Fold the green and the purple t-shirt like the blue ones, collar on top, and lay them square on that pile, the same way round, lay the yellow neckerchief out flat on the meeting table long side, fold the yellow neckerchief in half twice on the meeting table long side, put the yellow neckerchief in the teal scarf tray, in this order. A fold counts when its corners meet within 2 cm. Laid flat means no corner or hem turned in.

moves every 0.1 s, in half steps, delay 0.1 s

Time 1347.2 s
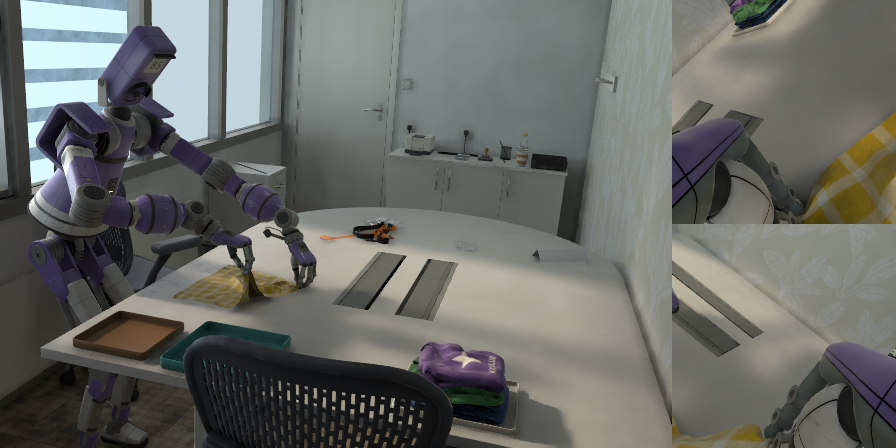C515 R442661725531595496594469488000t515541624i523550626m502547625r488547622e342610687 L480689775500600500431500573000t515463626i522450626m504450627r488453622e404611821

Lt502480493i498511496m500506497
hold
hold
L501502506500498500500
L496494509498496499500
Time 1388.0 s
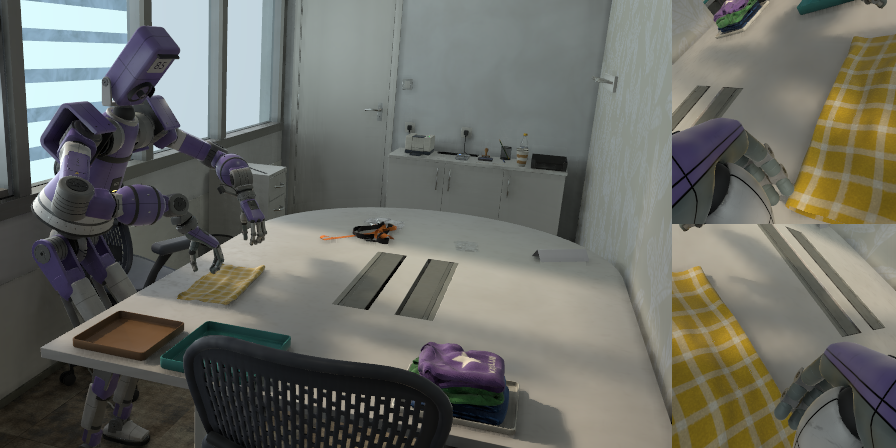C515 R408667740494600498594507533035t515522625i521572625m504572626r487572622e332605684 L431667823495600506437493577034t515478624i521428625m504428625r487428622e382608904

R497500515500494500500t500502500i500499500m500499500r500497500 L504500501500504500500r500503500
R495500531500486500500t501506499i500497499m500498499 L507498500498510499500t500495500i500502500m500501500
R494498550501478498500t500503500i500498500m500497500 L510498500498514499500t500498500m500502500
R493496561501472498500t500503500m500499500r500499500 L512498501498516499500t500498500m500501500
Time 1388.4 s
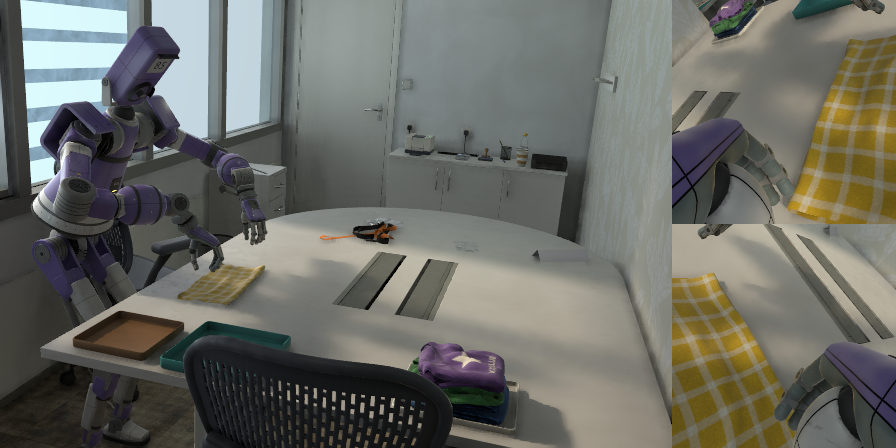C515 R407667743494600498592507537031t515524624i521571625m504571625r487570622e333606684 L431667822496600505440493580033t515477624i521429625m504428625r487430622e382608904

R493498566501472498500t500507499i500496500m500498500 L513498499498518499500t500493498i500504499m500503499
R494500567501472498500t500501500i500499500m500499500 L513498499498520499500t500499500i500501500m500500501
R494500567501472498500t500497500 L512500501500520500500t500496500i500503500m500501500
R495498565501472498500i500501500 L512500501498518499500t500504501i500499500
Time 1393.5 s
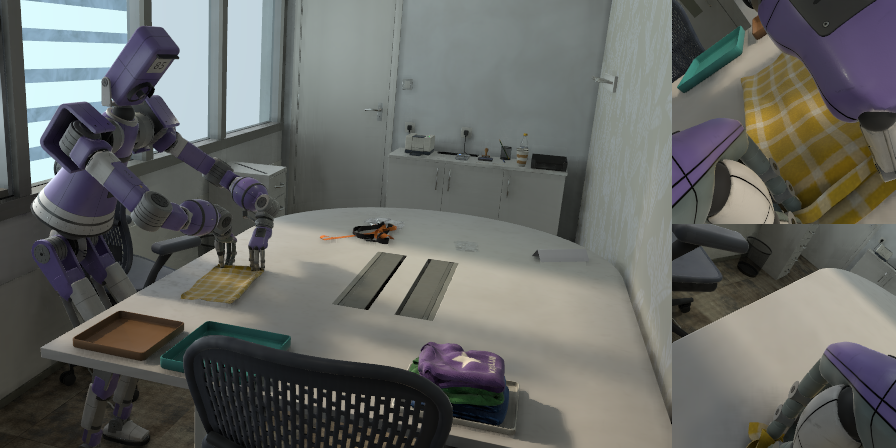C515 R409689816500600500512500599002t514535625i521552626m504553625r487547622e371623731 L438689812500600500510500600000t515462626i521446627m504449626r487453621e391621884

Rt501503500m500494500 Lt501488496i499507497m500504498
R500506497t501509497i499495498m500497498 Lt501482493i499510496m501505497
R499500494t502515495i499491496m500496497 L501496498t502480493i498512496m501506497
R499492492502500501500t502520493i498488495m501495497 L501488496503500500500
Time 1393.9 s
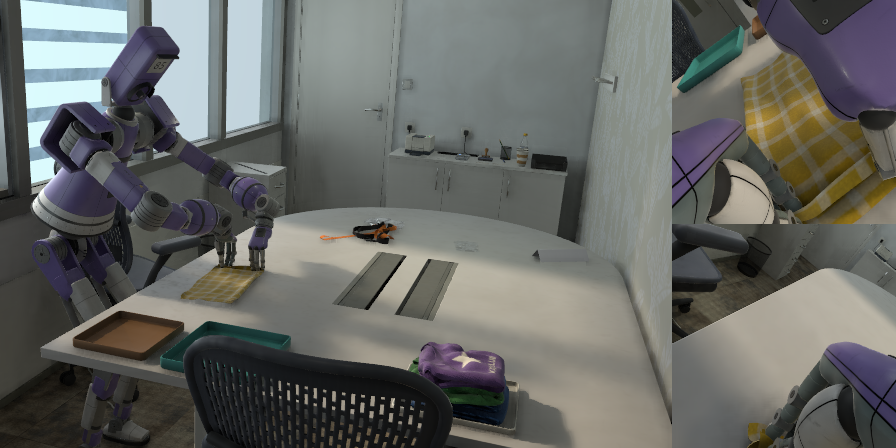C515 R409688816500600500512500599000t514535626i522551626m504550627r487547622e371623731 L438689812500600500510500600000t515462626i522447626m504449626r487453621e391621884

R500480490503500500500t503520493 L500478493e509484501
R498472489503500500500 L500470490503500500500
R498472489503500500500 L500470490t502480493
R497474490t503519494 L500474490502500501500
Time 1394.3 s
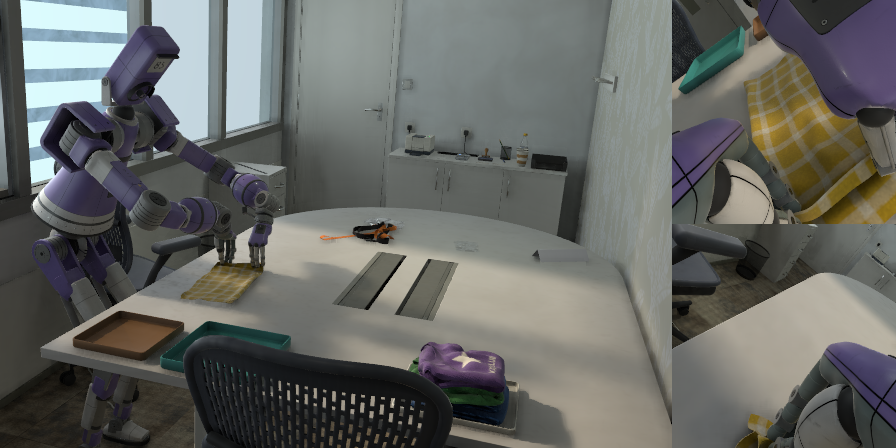C515 R409685814501600501512499599000t514537625i520551626m505552627r487547622e370621728 L438684811501600502510498600000t515462626i520448626m504449626r487453621e393619884

R500476493503500500500 L501478491503500500500
R501484496502500501500 L499484494
R498492499
hold
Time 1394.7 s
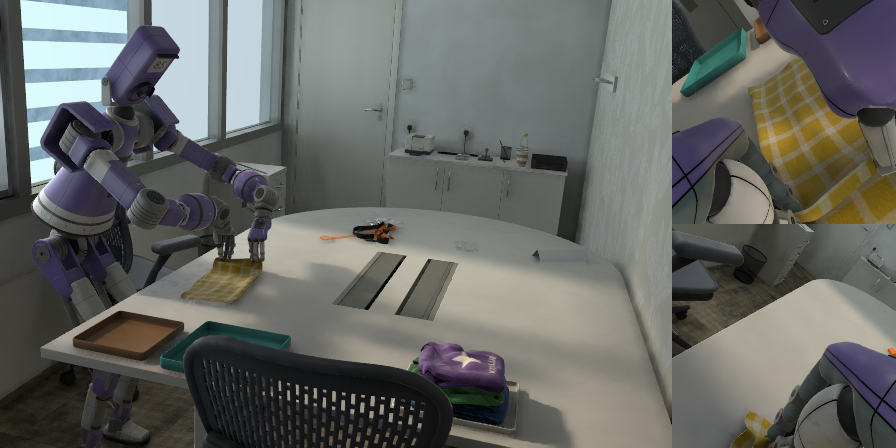C515 R408680813501600503512497599000t514538625i520551626m505552627r487547622e370620725 L437680809501600504510496599000t515462626i520448626m504449626r487453621e394617884

L501500498
Rm500492496
hold
hold
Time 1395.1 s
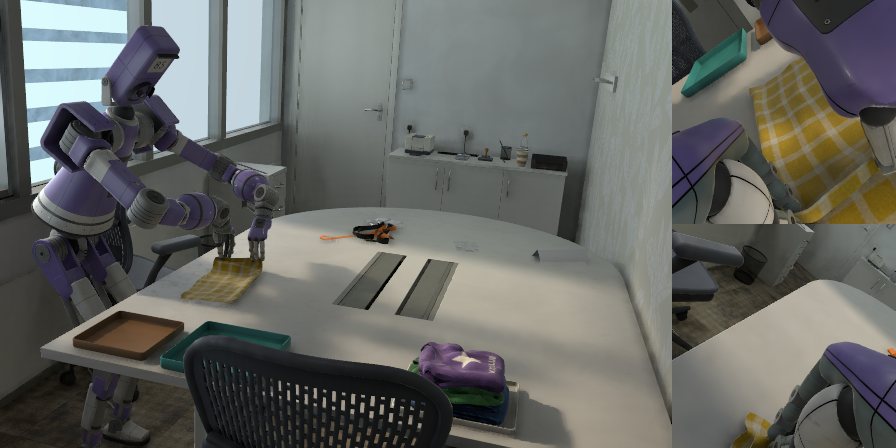C515 R408679813500600503512497599000t514538625i520551626m504552627r487546622e370620725 L438679809501600504510496599000t515462626i520448626m504449626r487453621e394617884

hold
R500506503 L500506503
R499514504 L499512504
R497520505497500500500 L497518508497500500500
R495522507e503504510 L499522509
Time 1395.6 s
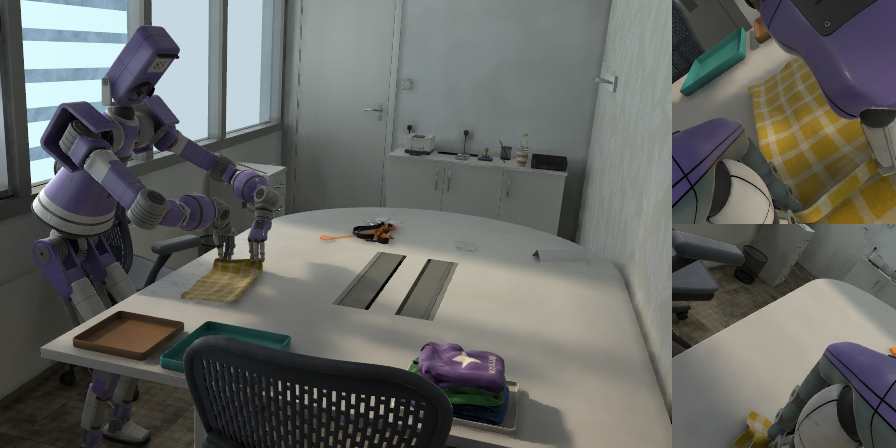C515 R408681813500600503512497599000t514538625i520551626m504552627r487546622e370620725 L438680809501600504510496599000t515462626i520448626m504449626r487453621e394617884

R495524507497500500500e503504510 L497524510497500500500
R495522507 L497524510
R495518507497500500500 L499520509497500500500
R497514505 L499516504
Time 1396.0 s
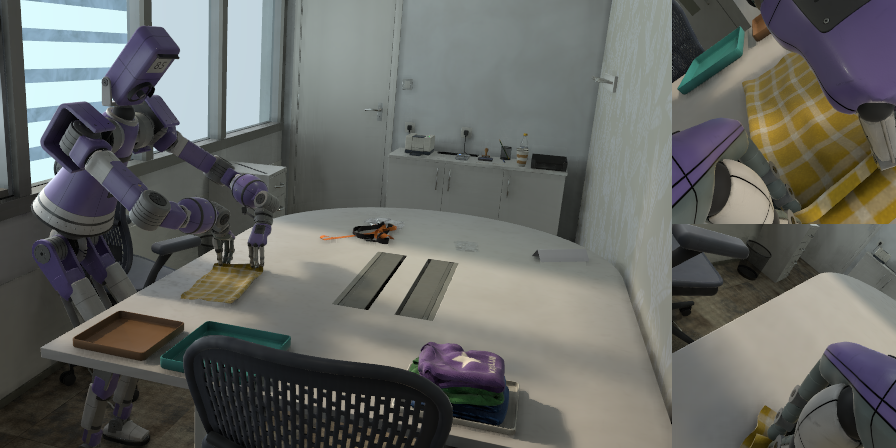C515 R407686814500600501512499599000t514538625i520551626m504552627r487547622e370622728 L437686812500600501510499600000t515462626i520448626m504449626r487453621e392619885

R498508503 L500508503
hold
hold
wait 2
R502500504t503515495i500490497m500495497r500503500 L501500506t502483494i500509497m500504498r500498501
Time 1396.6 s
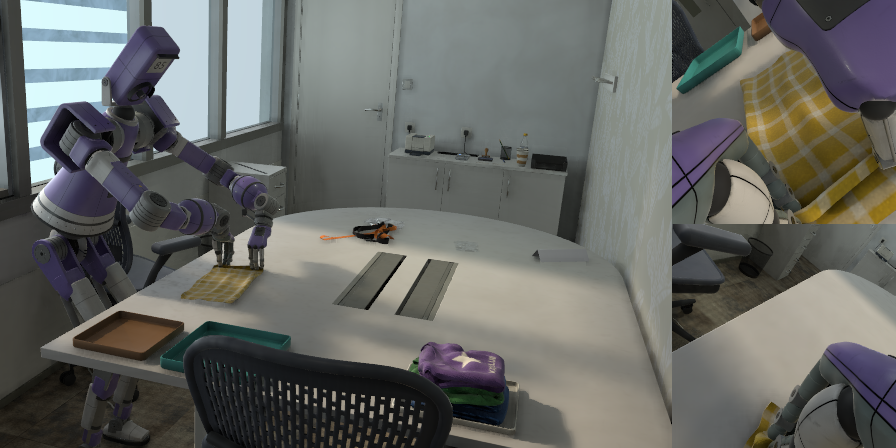C515 R407688815500600500512500599000t514538625i520551626m504552627r487547622e370622729 L437688812500600500510500600000t515462626i520448626m504449626r487453621e391620884

R501500508t502502498i501503500m500506499r500508500 L501500508t501497498i501496500m499493500r500490501
R502500511t501487499i501517500m500517500r498525502 L500500510t500512499i501483500m500483500r500480501
R500500510t501483499i501522500m500521500r499524500 L500500510t500518499i500479500m500480500r500478500
R501498508t500483500i500519499m500515499r501516499 L500498510i500482498m500484499r501486499
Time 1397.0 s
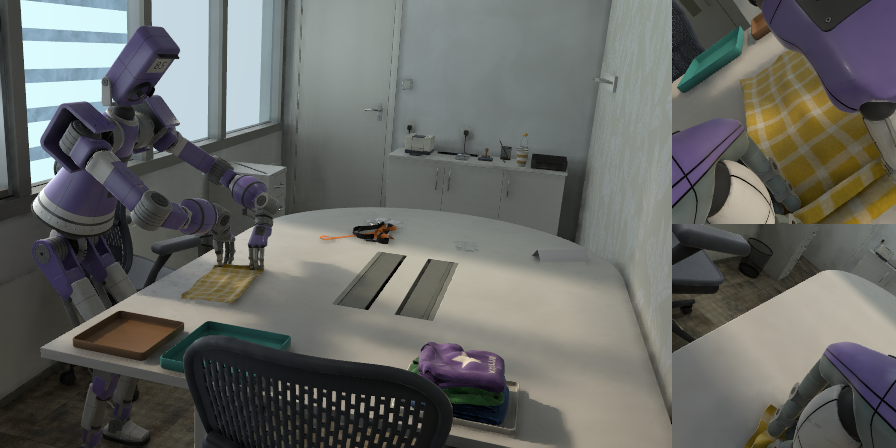C515 R407688817500600500512500599006t515536624i521555627m504559626r487558623e371623730 L437687814500600500510500600006t515463625i521443627m504442626r487442622e391620885

R503496510t500491500i500509499 L502498511i500491499r500492499
R503494510t500497500 L500496510m500497500
R501492508r500501500 L500494510r500498500
R500488507 L501490506
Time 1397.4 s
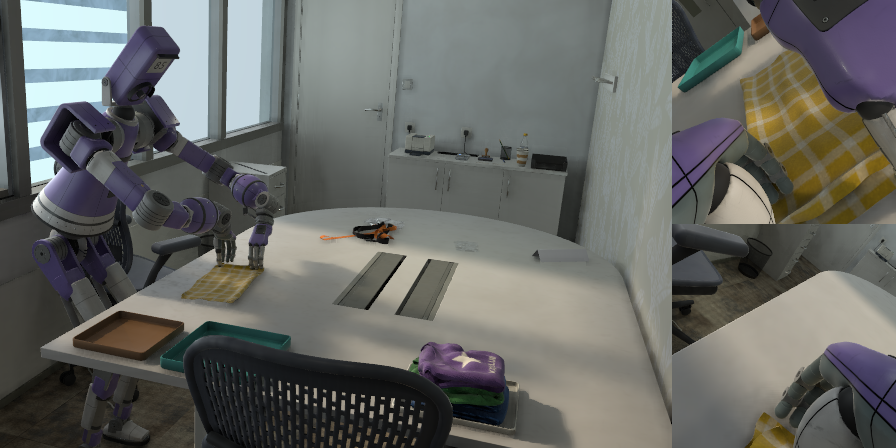C515 R408687819500600500512500599039t515520624i521574626m504574625r488574622e372622732 L437687816500600500510500599039t515480624i521426626m504426625r487426621e390619887

R501484506 L500484503
R503476502 L500474500
R503470500 L500470500
R501480498 L500478500
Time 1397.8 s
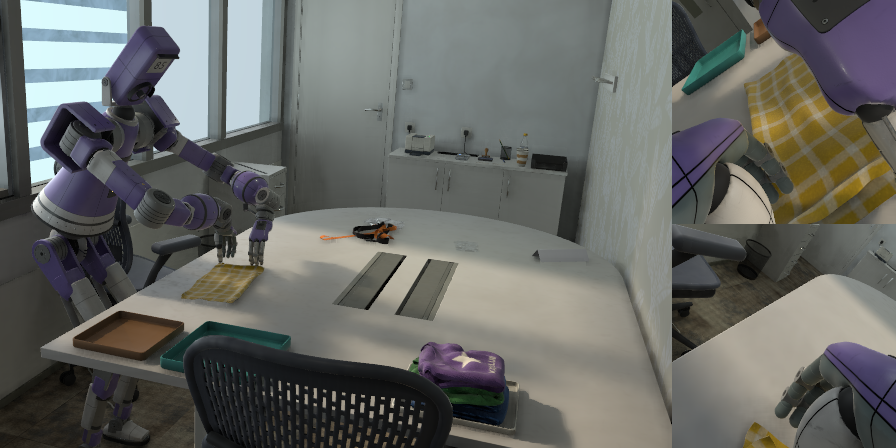C515 R408682820500600500512500599039t515520624i521574625m504574625r487574622e373621732 L437682817500600500510500600039t515480624i521426626m504426625r488426621e390618888

hold
R500500500
hold
Rt500503500i500497500m500498500r500497500 Lt500497500i500504500m500503500r500502500
R500502497t500505500i500495500m500495500r500495500 L500504497t500495500i500506500m500505500r500505500
R502506494i500495500r500495500 L498508496t500495500m500505500
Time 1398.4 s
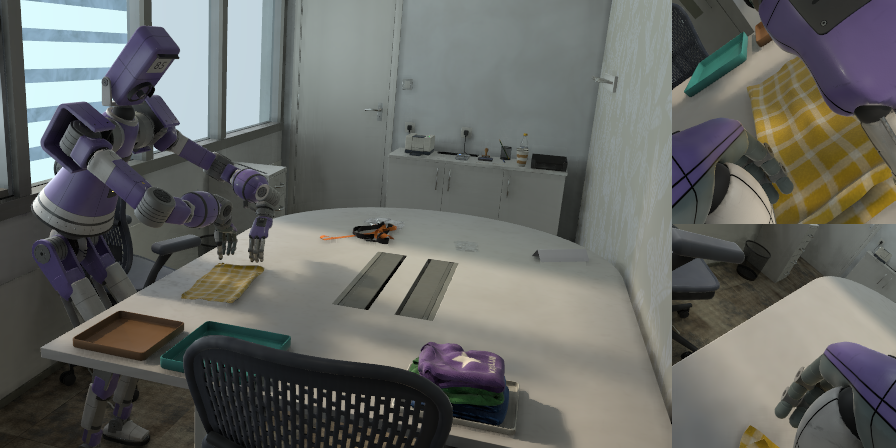C515 R408681819500600500512500599039t515520624i521574625m504574625r487574622e373620731 L437680817500600501510500600039t515480624i521426626m504426625r488426621e391617889

R502510494t500501500i500499500m501500500 L497510498t500495499i500503499m500501499
R502512494t501506499i500496499m500499500 L497510498t500499500i500501500m500502500
R499512494t501500500i500499500m500500501 L497512498t500498500i500502500
R500514497t500504499i500497499m500498499 L498514499498500499500t500493499i500505499m500503500
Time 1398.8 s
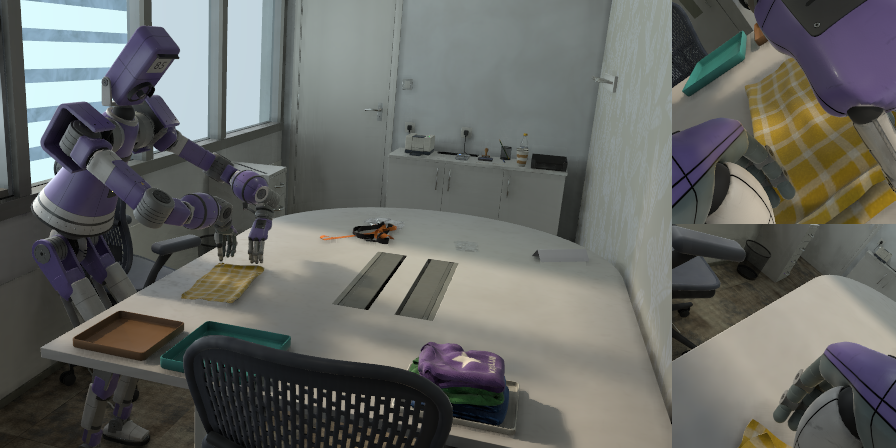C515 R408682818500600500512500599029t515525624i521568625m504570625r487569622e372621731 L437682816500600500510500600027t515474624i521432625m504431625r488431621e390618888

R500518500t500499501i500501501m500498500 L500516500t500501500i500499500m500501500
R500520500497500500500t500503500i500498500 L500520500t500502500m500499500
R500522500t500508498i500496499m500497499 L500522500497500500500m500499500
R499520502t500499500i500501500m499500500 L500522500i500499500
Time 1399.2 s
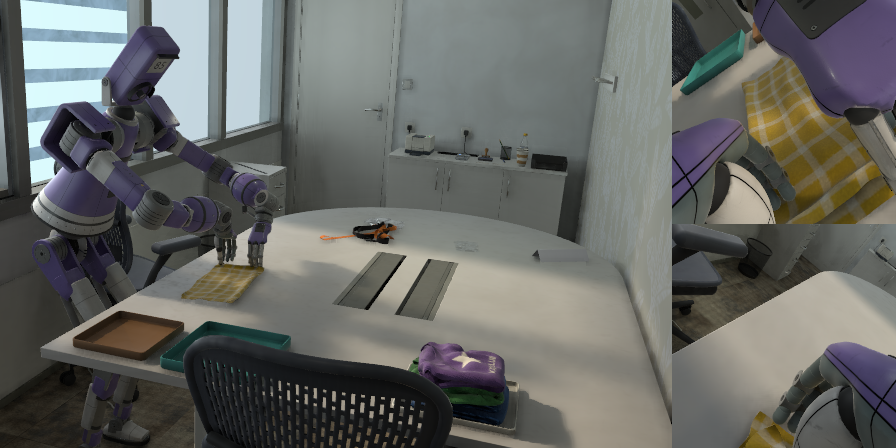C515 R408686818500600500512500599026t515527624i521567625m504568625r487569622e372622732 L437685816500600500510500599023t515472624i521434625m504433625r488431621e390619887

R499512502m500501501 L500514500
R500504500m500501501 L500506500
Rt500497500i500502500
Rt500497500i500502500m500501500 L500502500
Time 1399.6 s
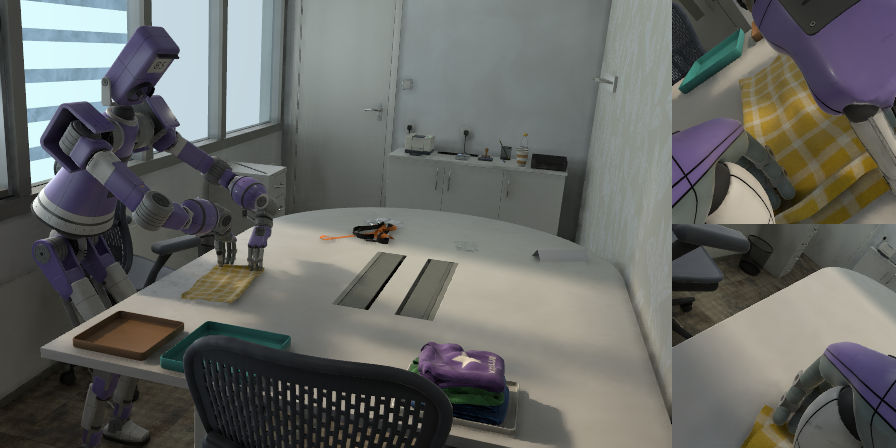C515 R408689818500600499512501599025t515527624i521566625m504567625r487569622e371623733 L437689816500600498510502599027t515474624i521432625m504432625r488431621e389621886

Rt500501500i500498500m500498500r500497500 Lt500499500i500502500m500502500r500502500
R499502494i500499500m500499500r500494500 L499502494t500496500i500504500m500504500r500504500
R500502490t500507499i500497500m500498500 L499502492i500504500r500504500e507496497
Rt501512497i500494498m500497499r500496500 Lt500498500i500501500m500501500r500506500
Rt501512497i500493498m500496499 Lt501492498i500503499m500502499r500506500
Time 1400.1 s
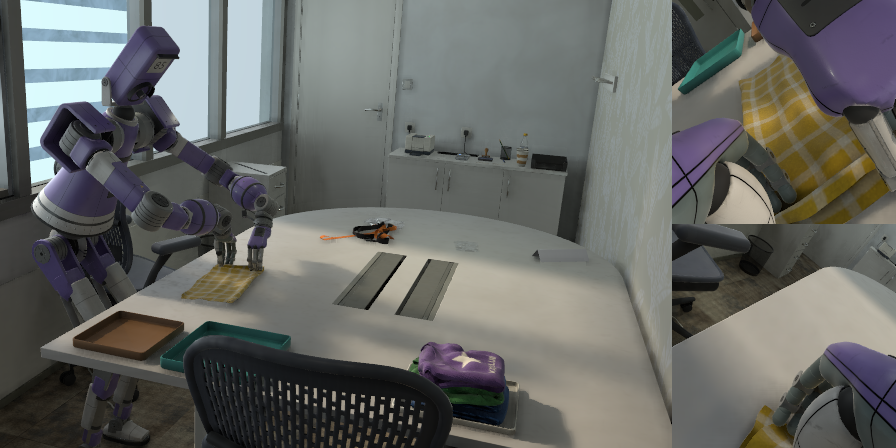C515 R408689817500600499512501599019t515531623i521564625m504565625r487563622e371623732 L437689815500600499510501599020t515471624i521436625m504436625r488435621e390620886

Rr500498500 Lt501487497i500506498m500503499
Rt500504499i500497500m500498500r500498500 Lt501488497m500503499
Rt500503500i500498500m500498500r500498500 Li499505499m500503499r500501500
Ri500498500m500498500r500498500 Lm500502500r500502500
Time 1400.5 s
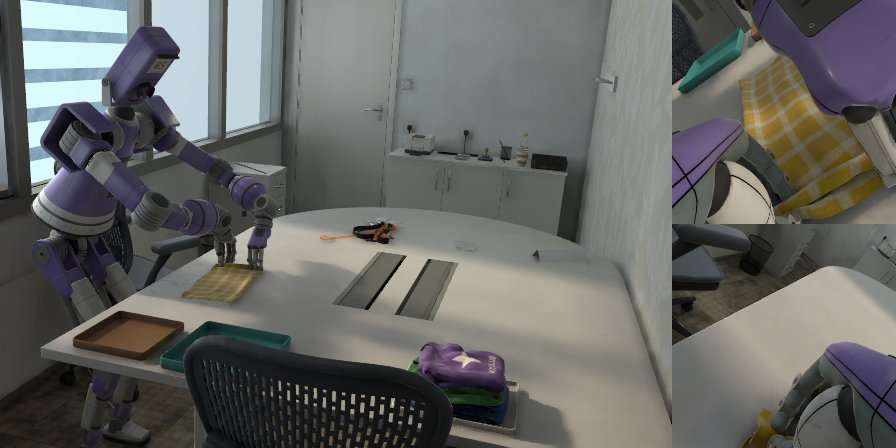C515 R408689817500600499512501599005t516540621i521558623m504562624r487561622e371623732 L437689815500600499510501599005t516460621i521441623m504438624r488440621e390620886

Rt500501500m500498500r500497500 Lt500501500i500501500
R500500497t500502500i500498500m500497500 L501500498t500499500i500502500m500502500r500502500
R499500494t500503499i500497499r500498500 L500500493t500496499i500503499
R500500493t500504499i500497499m500497499r500498500 L500500493i500503499m500502500r500501500
Rt500505498i500496499m500497499r500498500 L501500496t500495499i500504499m500502500r500501500
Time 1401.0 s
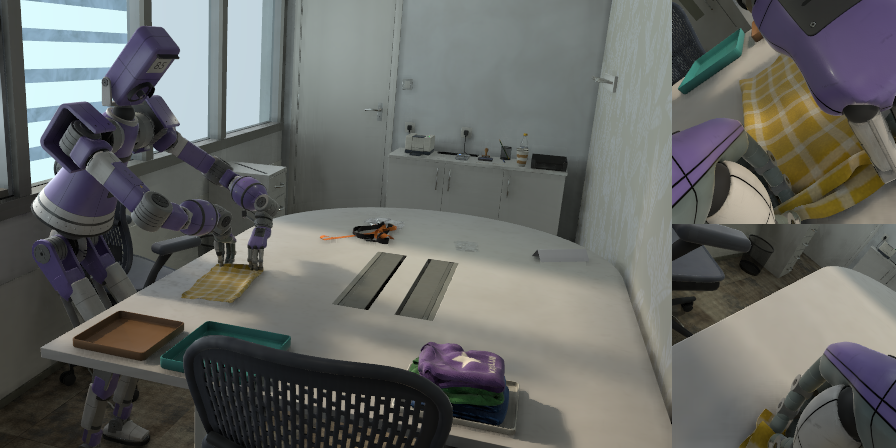C515 R408689816500600499512501599001t516542621i521557624m504559624r487557622e371623731 L437689814500600499510501599002t516459621i521443624m504441624r488443621e390620886

Lr500501500
Lm500502499r500502500
Rr500499500 Lt500494498i500505499m500503499
R500502497 L500502497
R497502493 L499502494r500501500
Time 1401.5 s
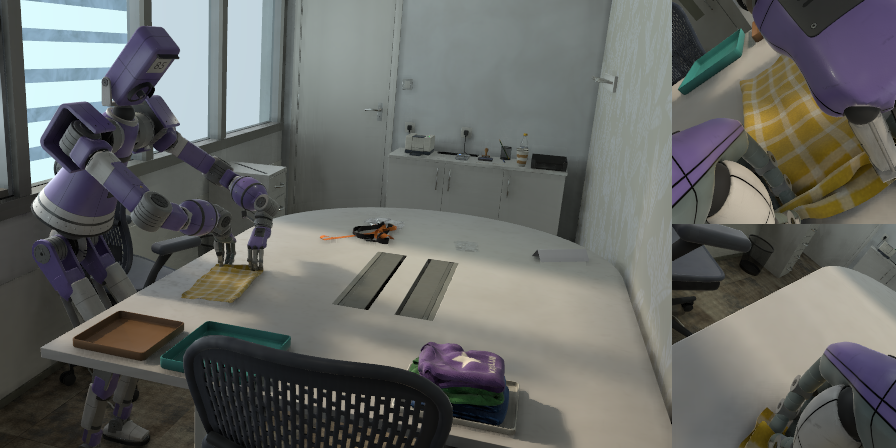C515 R408689816500600499512501599000t516542621i521556624m504558624r487555622e371623731 L437689813500600499510501599001t516459622i521443624m504443624r488445621e391620885

R499500492e503492492 L499502492r500501500
R499500494e503492495 Lt500493498
Lr500501500
Li500505499m500502500
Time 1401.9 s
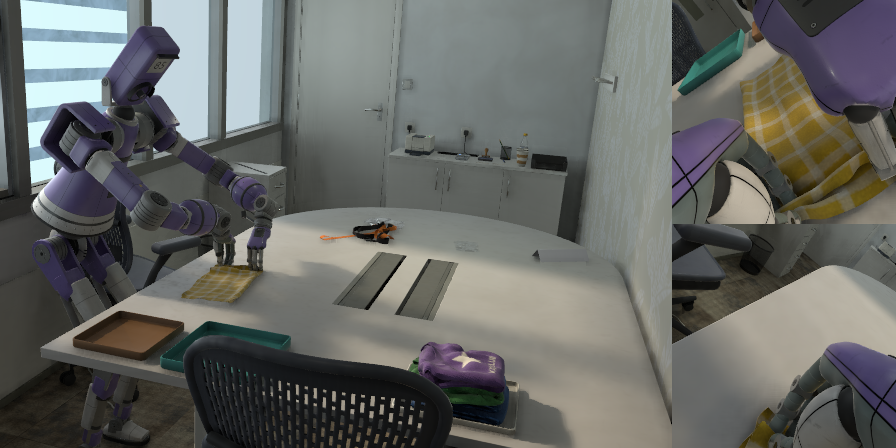C515 R408689814500600499512501599000t516542621i521556624m504558624r487555622e371622730 L436689812500600499510501599000t516459622i521443625m504443624r488446622e391621885

Li500506498m500503499r500501500
Lt500492497r500501500
L500502500i499506498
Lr500501500
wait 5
R500494497 L501496498
R499488494 L501488496503500500500
R500480493503500500500 L500480493
R497474490506500499500 L500472490503500500500
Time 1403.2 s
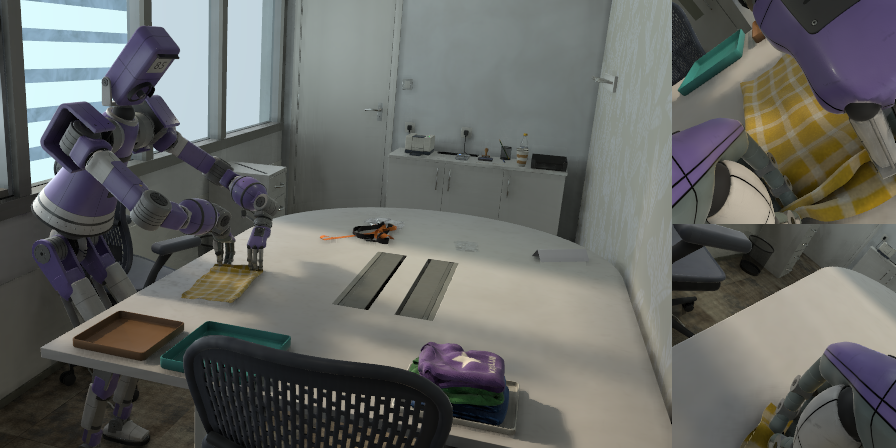C515 R408688814500600499512501599000t516542621i521556624m504558624r487555622e371622729 L436688812500600499510501599000t516459622i521443625m504444624r488447622e391620885

R497470490 L500468490504500501500
R499472492504500501500 L499472492504500501500
R500478493 L500478493503500500500
R500482493503500500500 L499482494503500500500
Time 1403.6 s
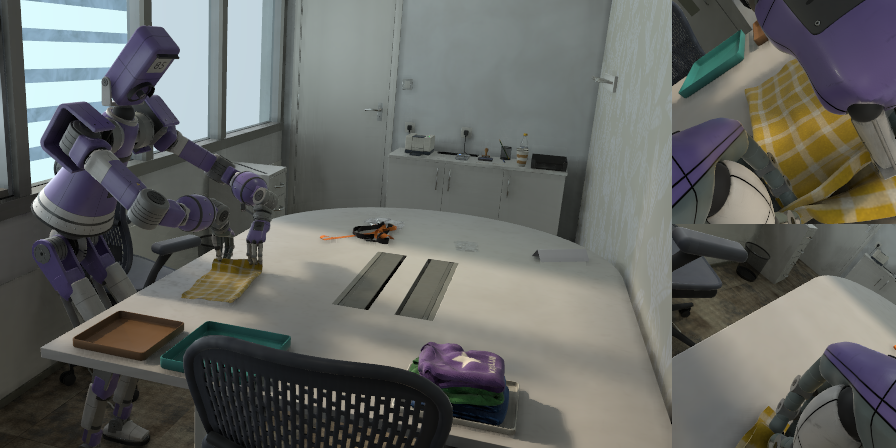C515 R407682812500600502512498599000t516542621i521556624m504558624r487555622e370620724 L436682810500600502510498599000t516459622i521443625m504444624r488447622e393618885

L500490497
hold
hold
hold
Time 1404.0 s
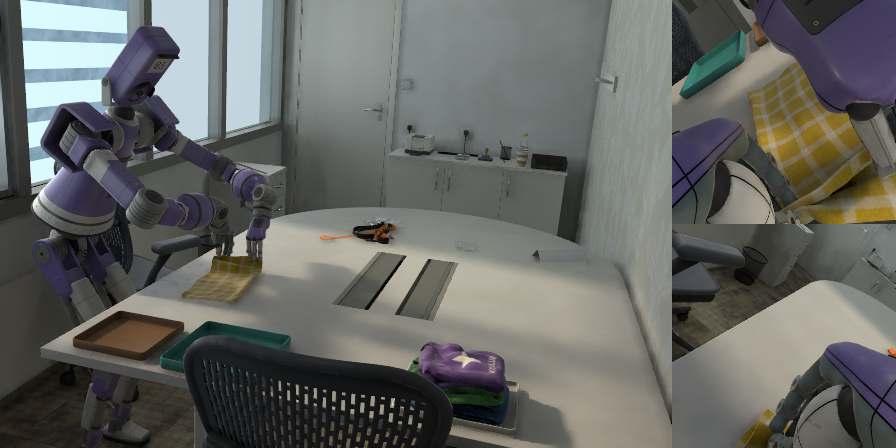C515 R407679811500600503512497599000t516542621i521556624m504558624r487555622e370619723 L436679809500600503510497599000t516459622i521443625m504444624r488447622e393617885

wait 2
L498494496
R500502500 L497486493503500500500
L497478490
R501504498 L495474489503500500500
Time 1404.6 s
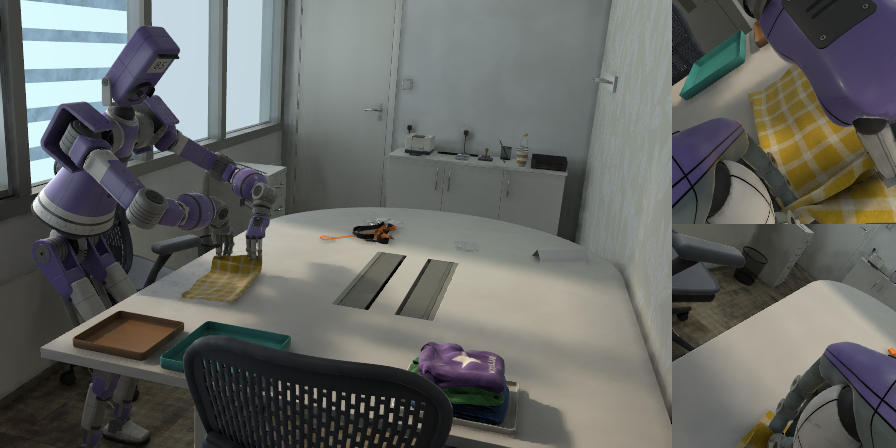C515 R407680811500600503512497599000t516542621i521556624m504558624r487555622e370619723 L436678809501600504510496599000t516459622i521443625m504444624r488447622e394616885

L495474489
R503504500 L494474488503500500500
L495478489503500500500
R500502500t500505499 L497484493
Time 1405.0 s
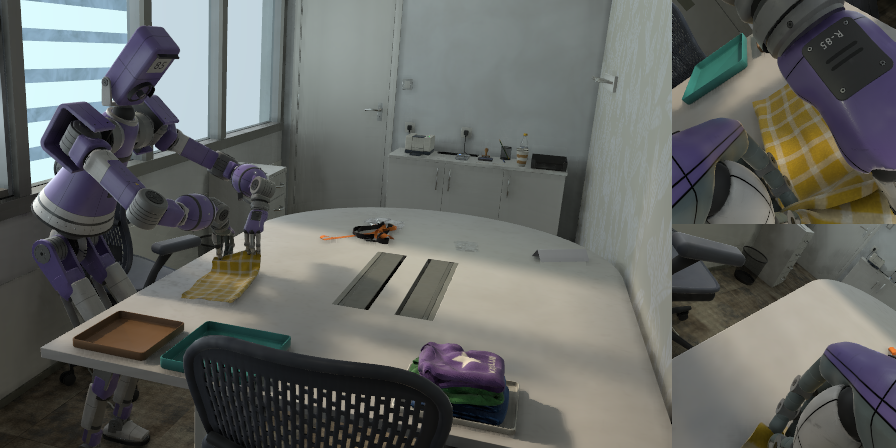C515 R408680811500600503512497599000t516542621i521556624m504558624r487555622e370620723 L435672806501600506510494599000t516459622i521444625m504444624r488447622e395615885

hold
Ri500496499
Rt501506498i500495499m500497499r500499500
hold
hold
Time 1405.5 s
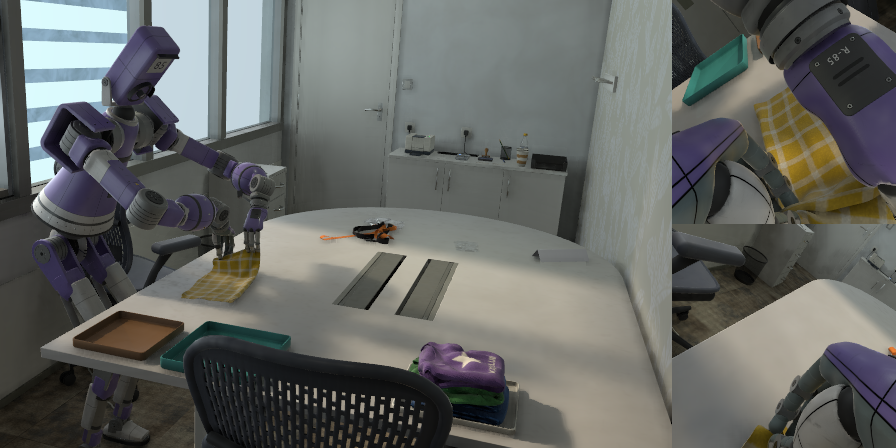C515 R408680811500600503512497599000t516542622i521556624m504558624r487554622e370620723 L434670805501600507510493599000t516459622i521444625m504444624r488447622e396614884

Ri499495498m501496499r500499500
Rt501507498
R502500501t500502499i500499499m501500500r500503500
R500500503t500490502i500509501m500510501r500513501
R502500504t499477502i500519501m500517500r500518500
R504500505t499476502i500520501m500517500r500519499
R504498505m500511500r500513499
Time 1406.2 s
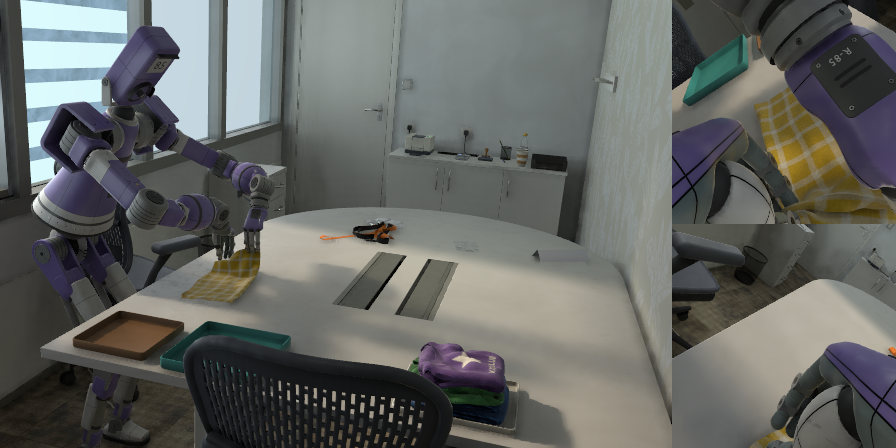C515 R408680811500600503512497599011t516536623i521561625m504563625r487562622e370620724 L434670805501600507510493599000t516459622i521444625m504444624r488447622e396614884

R503498507
R504496508498500499500i500501500
R506494509497500500500
R509492509497500500500
